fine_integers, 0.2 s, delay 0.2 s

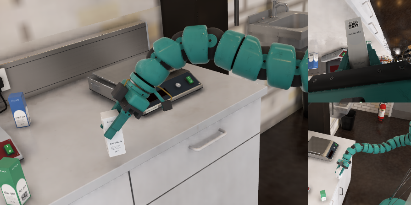R 735 228 1033, 26 66 -71, -93 36 0, 37. Camera 39 592 1469, 72 -53 -44, -63 -77 -10
73497,22768,103299,-13714,20097,5675,3682

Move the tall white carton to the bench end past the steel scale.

72591,22165,103921,-13737,20122,5685,2775
